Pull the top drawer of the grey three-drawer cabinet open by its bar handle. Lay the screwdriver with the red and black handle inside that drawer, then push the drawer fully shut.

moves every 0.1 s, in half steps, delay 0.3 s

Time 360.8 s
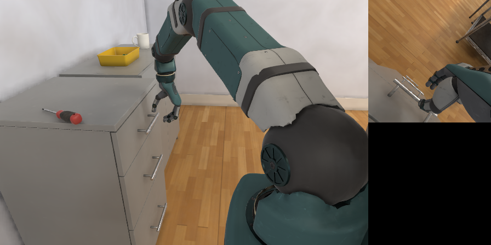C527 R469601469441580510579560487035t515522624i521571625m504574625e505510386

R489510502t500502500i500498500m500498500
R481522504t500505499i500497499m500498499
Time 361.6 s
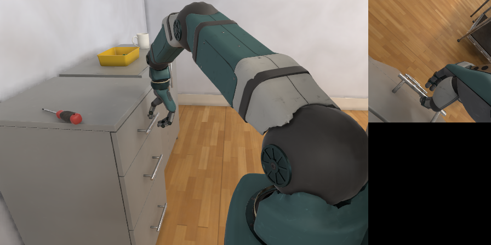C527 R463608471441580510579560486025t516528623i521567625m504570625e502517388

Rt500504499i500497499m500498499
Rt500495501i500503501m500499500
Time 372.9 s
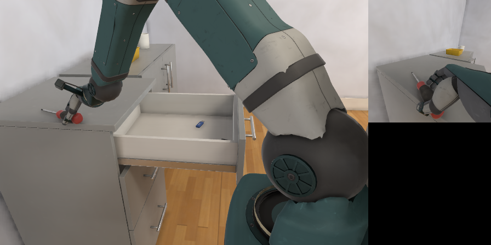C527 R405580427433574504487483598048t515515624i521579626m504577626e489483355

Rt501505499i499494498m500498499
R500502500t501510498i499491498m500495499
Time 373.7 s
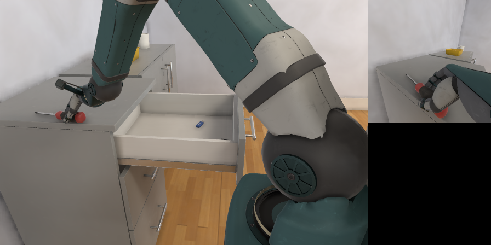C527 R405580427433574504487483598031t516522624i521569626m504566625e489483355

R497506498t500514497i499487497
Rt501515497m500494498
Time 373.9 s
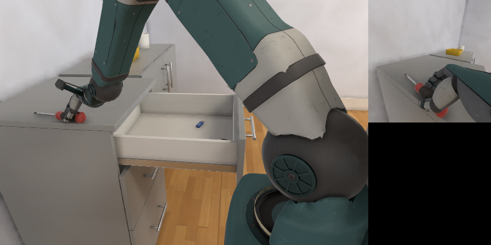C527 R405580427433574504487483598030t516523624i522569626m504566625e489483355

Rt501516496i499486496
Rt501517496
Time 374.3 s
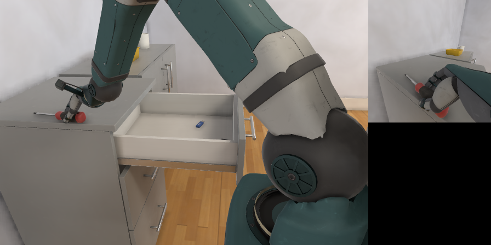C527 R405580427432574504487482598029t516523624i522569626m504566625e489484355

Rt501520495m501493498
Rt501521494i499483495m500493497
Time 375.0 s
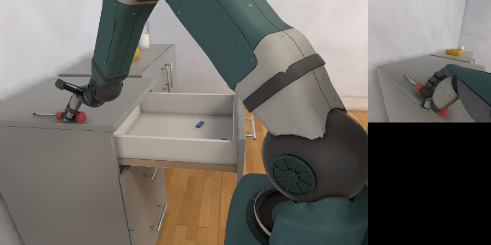C527 R405579427433574504487483598028t515525624i521568625m504566625e489483355

R548420532498512503500t503527491
R578446549498518503500
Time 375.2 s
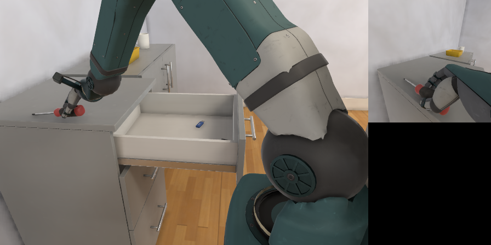C527 R405574427433574504487483598027t515525624i521567625m504566625e491481353

R600474563497522505500t504529491i498479493m500488496
R610496570497526505500t504530490i498478492
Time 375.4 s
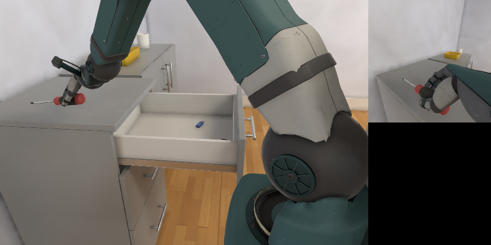C527 R408565429432573505489483598027t514525624i522567625m505565625e494477350

R613502572497528505500
R616500572497528505500t505532489i499477492m500487495
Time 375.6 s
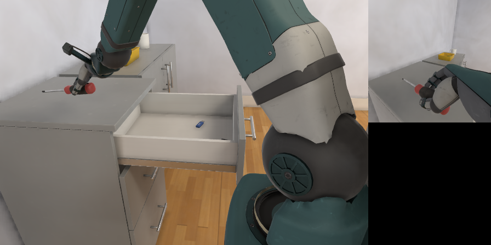C527 R414560432432573508494484598026t514525624i522567625m505565625e499474349

R615500573498528506500
R616502574498528506500t505534487i500476490m501487494
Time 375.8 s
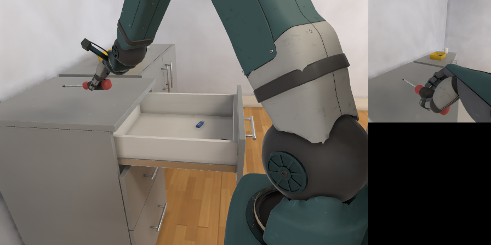C527 R428560441432571515506485599026t514525624i520566625m504565625e503473350

R618502576498528506500
R617500573498528506500t504535486i500475489m501487494
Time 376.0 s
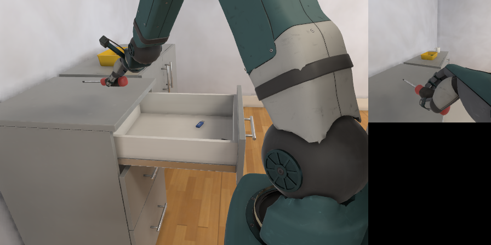C527 R439560449432570520516487598026t514525624i520566626m503565625e507472351

R617500573498528506500
R616504574498526506500t505537485i498475490m500486494
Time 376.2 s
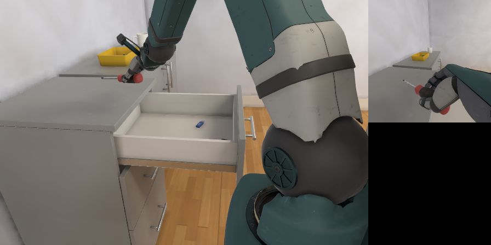C527 R451560456432569526526488596025t515525624i521566625m504565625e510472354

R616510574498526506500
R604530564501522506500
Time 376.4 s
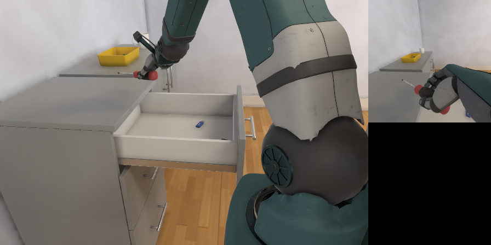C527 R459560462433568531533489594025t515525624i522565625m504565625e513473356

R582558550501518506500
R551568531501512503500
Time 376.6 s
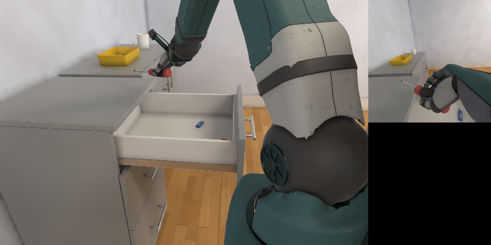C527 R473560471435566538543491590024t514526624i525563625m503565625e516474359

R526556515
R511530505
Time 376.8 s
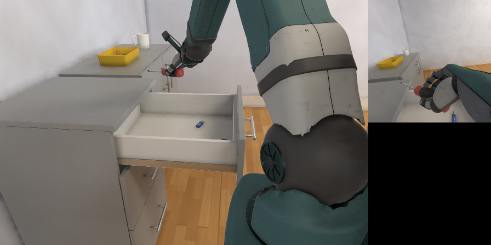C527 R483564478437565543550492586024t514525624i525563625m503565625e519476363

R504512501
Rt507536485m502485493
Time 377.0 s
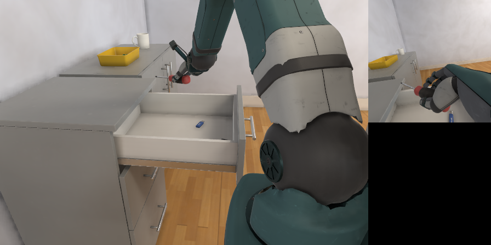C527 R487571480438564545553493584023t514525624i525563625m503565625e520480368

hold
hold
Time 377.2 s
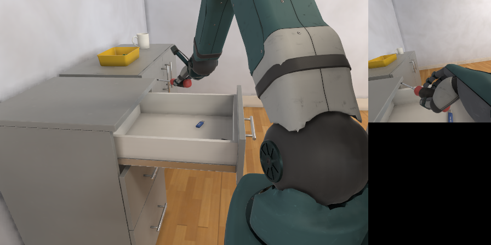C527 R488574481438564545553493584023t514525624i526563625m503565625e520482370

R502508501502502501500
R503524502502502504500t508536485i494477490
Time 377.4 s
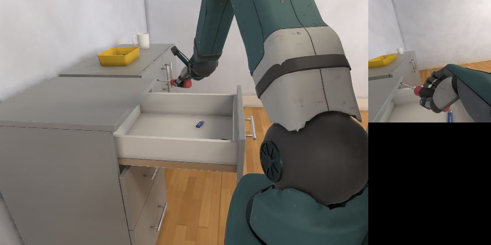C527 R488574481438564545553493584023t514526624i526563625m504565625e520483370

R506554506504504508500
R509584511507506512500
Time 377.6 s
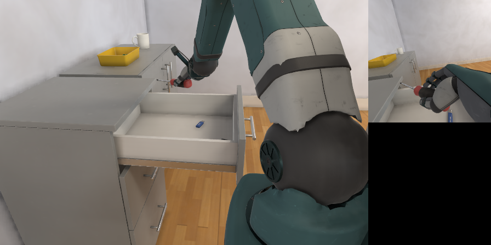C527 R488574481438564545553492584023t514526624i526563625m505565625e520483370

R500606514508506513500
R480612516507502512500
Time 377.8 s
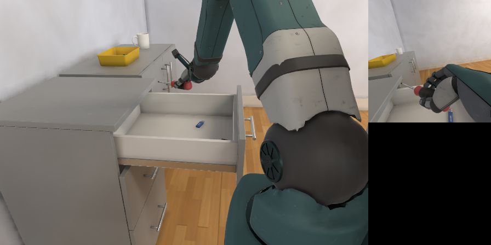C527 R489577481437563546554492584024t515526624i524564625m505565625e520484372

R451604516504496508500
R431594514502492504500
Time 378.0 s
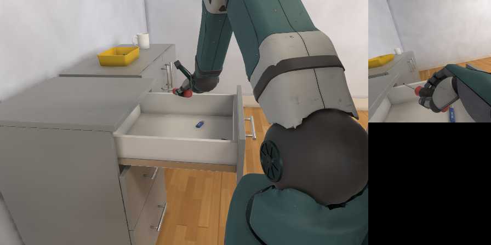C527 R490587483436559549557493582024t517526624i522564625m505564625e519489377

R430582511502490501500
R446574510502492501500
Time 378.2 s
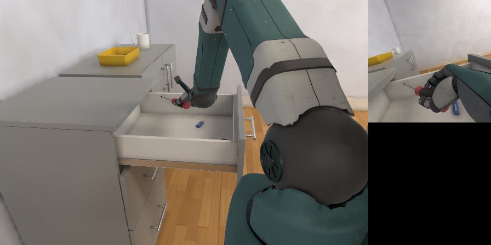C527 R486598484434556551557493582024t517526624i522564625m505564625e517498383

R468558505
R486540503500498500500t504535486i498477490m500487494
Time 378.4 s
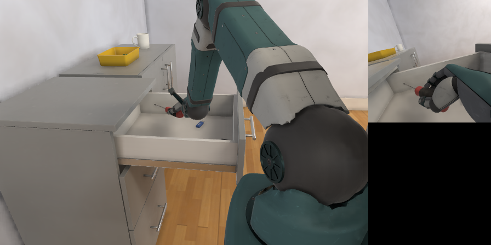C527 R481605485432555549555493583024t517526624i522564625m505564625e513507387

R496522499t502517495i499489496m500493497
Rt500499500i501500500m501500500
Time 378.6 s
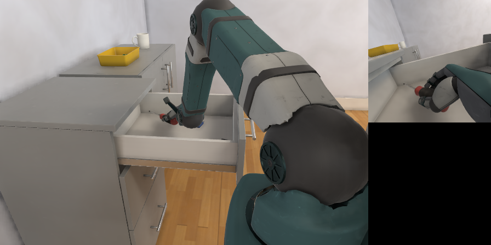C527 R474615487430554547552493585024t517526624i522564625m505564625e510515390

Rt500498500i501502500m501502500
R500504500t499496500i500503500m501504500
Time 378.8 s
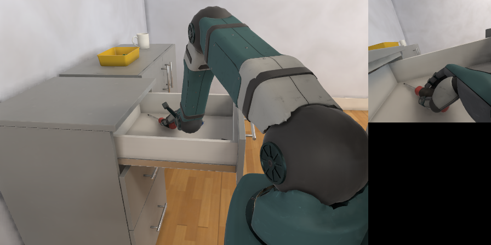C527 R473618487430554547552493585024t517526624i520565625m504564625e509519391

Rt499490500i499511500m500512500
Rt498486500i499517500m499516500
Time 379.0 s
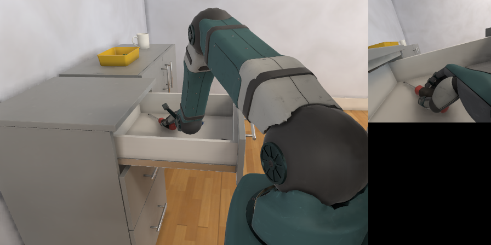C527 R473618487430554547552493585027t518524624i522566625m505565625e509520391

Rt498491500m499517499
Ri500505500m499513499
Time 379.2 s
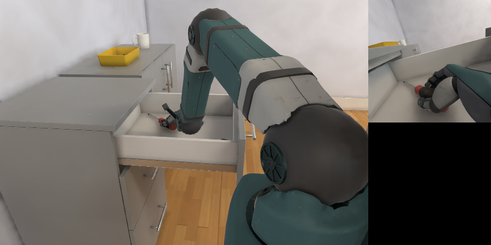C527 R473619487430554547552493585031t518522624i522569625m505568625e509520392

Rt499500500m499508499
Rt499501500i500498500m499503500
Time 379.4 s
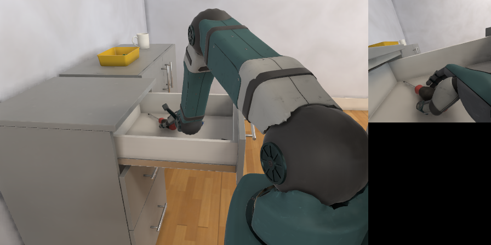C527 R473619487430554547552493585046t517515624i521577626m505575625e509521392

Rm500496501
Rm500494501
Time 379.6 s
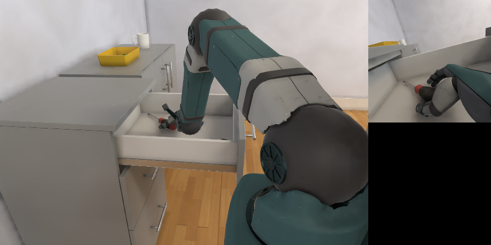C527 R473619487430554547552493585058t516511624i521583625m504586624e509521392

Rm500493501
hold
Rm500496500
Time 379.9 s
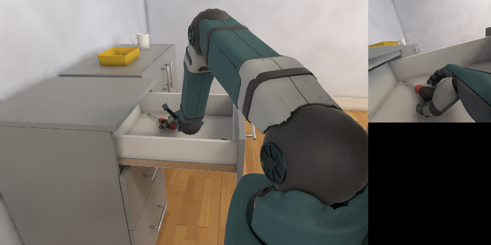C527 R473619487430554547552493585058t515512624i521582625m504587624e509521392

R500490500m500497500
R500476500t500501500i500499500m500497500
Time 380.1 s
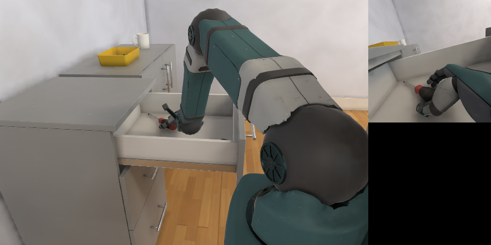C527 R473619487430554547552493585055t515512624i521582625m504583625e509521392

R500444500497500501500m500499500
R500414500493500500500i500499500m500499500
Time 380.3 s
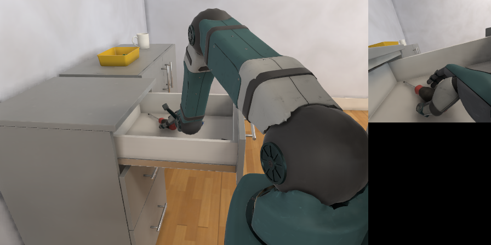C527 R473619487430554547552493585054t515512624i521582625m504581625e509521392

R500388500488502499500t500503500i500498500m500499500
R504376501482502498500t501510499i500493499m500496499
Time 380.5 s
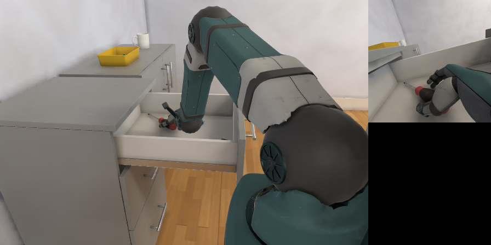C527 R473617487430554547552493585053t515512624i521581625m504579625e509519391

R521378494477506499500t500505500i500495500m500497500
R544386484472510498500t500508500i500495500m500496500
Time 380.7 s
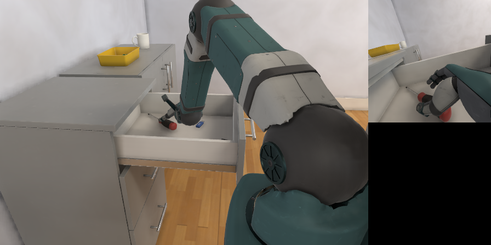C527 R473609487430555546552495585052t515513624i521581625m504579625e510512389

R573410474469514499500t501516498i500489499m500493499
R597440466467518500500t500504500i500497500m500498500
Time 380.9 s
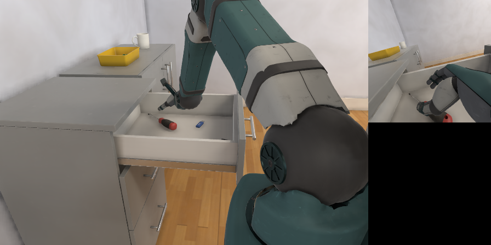C527 R473600487431557544552498585050t515514624i521580625m504578625e512501384

R612470461467522500500t501511498i500491499m500495499
R620490460468524501500t499495502i500501501m500500501
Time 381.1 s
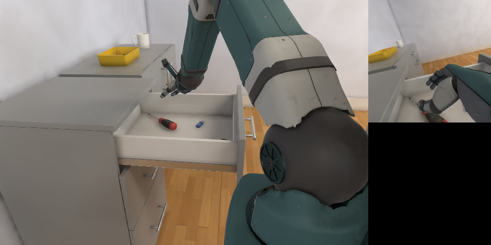C527 R478585485432562540555507583040t515520624i521575625m504575625e515491377

R622502461470524502500t499498501i500500501
R623504459470526502500i500501501m500500501
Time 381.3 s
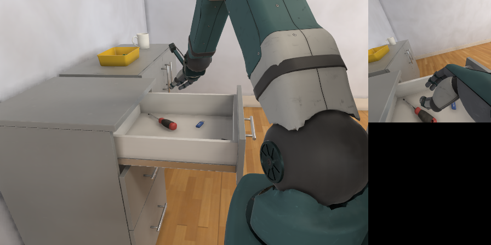C527 R484579483434565538559514579028t516528623i521569625m504571625e519484372

R624504457470526502500t500501500i500498500m500499500
R626504458472528503500t500500501m500498500
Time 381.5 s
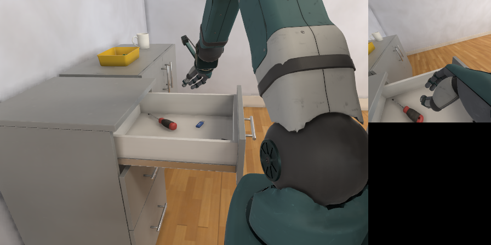C527 R499576477437570535567525570023t516530623i521567625m504570625e524480368

R627506460472528503500t500502500i500497500
R627506460471530505500t501509498i500493498m500496499
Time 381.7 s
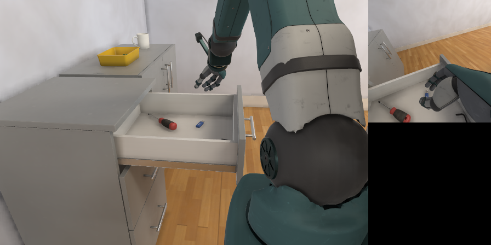C527 R511577473440573533573532561028t515527624i521569626m504571625e528477366

R626508458470530506500t500501500i500499500m500497500
R627512460470532506500t500508498i500495499m500497499
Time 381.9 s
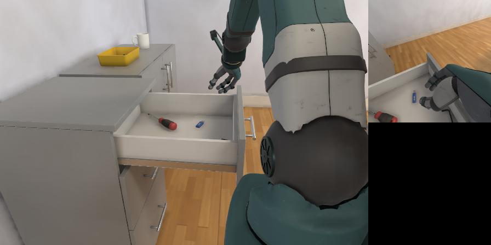C527 R523577468442575532577539550026t515527624i521567626m504570625e532476363

R622532461468532508500t499500501i500499501m500496500
R611556466465530510500t500502500i500497500m500496500
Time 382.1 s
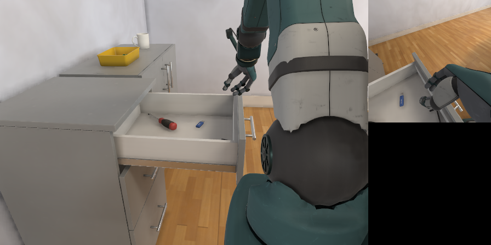C527 R536578464444577530581544538022t515530624i521564625m504568625e536475362

R583586476463526512500t500500501i500498501m500496501
R551610488465518510500t500500501i500499500m500498500
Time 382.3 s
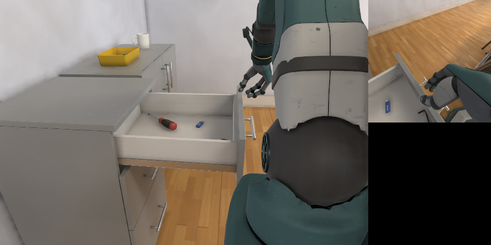C527 R545578461445578528583549527019t516531624i521563625m504567625e540475362

R518622498470510509500t501509498i500493498m500497499
R499618502478506507500t500501500i500498500m500499500
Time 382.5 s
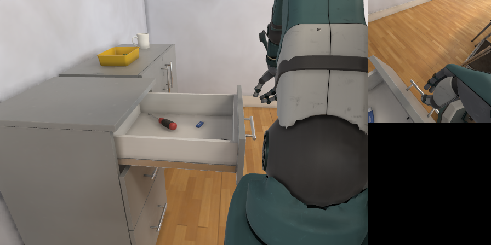C527 R559583456445580524583555508014t515533624i521561625m504564625e545478365

R489594502488502504500t501509497i500493498m500496499
R486564503494500501500t499497501i500502501m500500501
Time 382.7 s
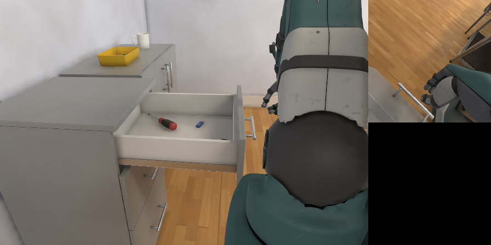C527 R564594454443580518581558495013t515533624i521560626m504562625e549486372

R491532503t500505499i500497499m500498500
R496514499500498500500t499496501i500504501
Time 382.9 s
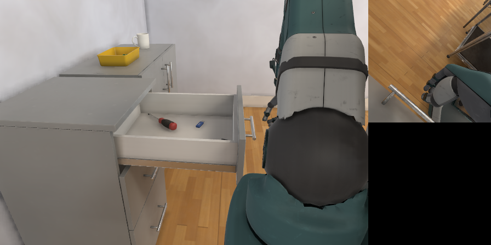C527 R565606454441580512579560488006t516538623i521556625m504560625e551494379

Rm500499500
R500500500500500500500
